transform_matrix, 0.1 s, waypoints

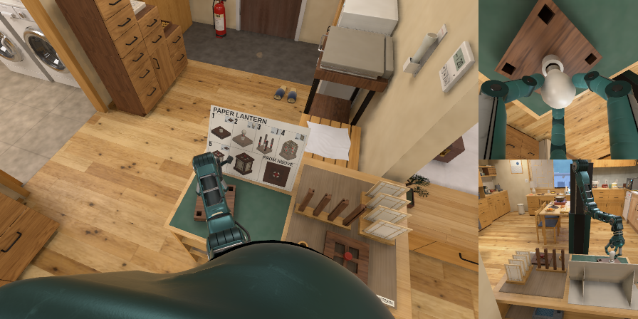R 430 280 123, -14 -10 -98, -85 -50 17, 42, tips 0 -29 152, 26 15 152, -25 14 152. Base. Camera 96 28 946, 52 22 -83, 39 -92 0
matrix: 0.513 -0.847 -0.141 0.430 -0.858 -0.503 -0.101 0.280 0.015 0.173 -0.985 0.123; gripper: 0.042; thumb: 0.000 -0.029 0.152; index: 0.026 0.015 0.152; middle: -0.025 0.014 0.152
base: 0.000 0.000 0.000

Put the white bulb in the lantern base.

matrix: 0.505 -0.851 -0.146 0.430 -0.863 -0.496 -0.096 0.279 0.009 0.175 -0.985 0.122; gripper: 0.027; thumb: 0.000 -0.021 0.149; index: 0.015 0.009 0.148; middle: -0.013 0.008 0.147
base: 0.000 0.000 -0.001
